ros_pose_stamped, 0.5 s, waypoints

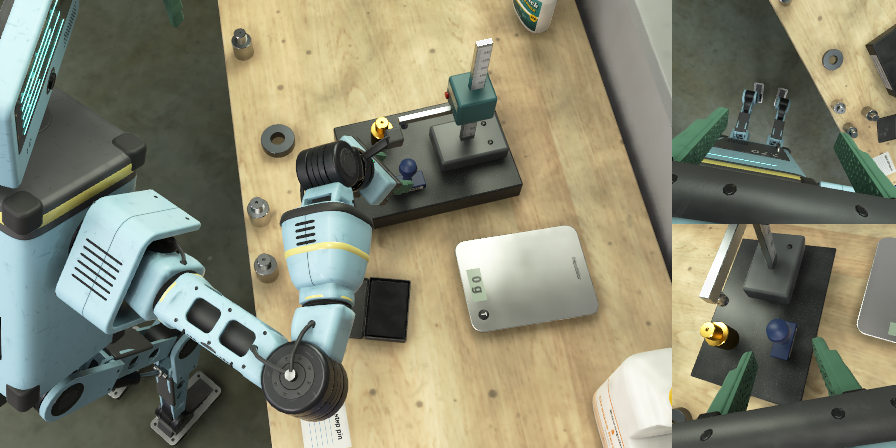R 439 -456 159, 59 -15 -79, -26 -97 0, 58. L 361 -56 399, 0 0 -100, 0 -100 0, 110. Camera -136 -826 1429, 32 28 -91, 59 -81 -4
right_pose: {position: {x: 0.4386, y: -0.4558, z: 0.1589}, orientation: {x: 0.939, y: -0.122, z: 0.319, w: 0.041}}
right_gripper: {position: 0.0580}
left_pose: {position: {x: 0.3610, y: -0.0557, z: 0.3986}, orientation: {x: 1.000, y: 0.001, z: 0.000, w: 0.001}}
left_gripper: {position: 0.1100}

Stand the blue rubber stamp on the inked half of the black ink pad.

right_pose: {position: {x: 0.4711, y: -0.4591, z: 0.1213}, orientation: {x: 0.939, y: -0.127, z: 0.317, w: 0.043}}
left_pose: {position: {x: 0.3615, y: -0.0560, z: 0.3985}, orientation: {x: 1.000, y: 0.001, z: 0.000, w: 0.000}}
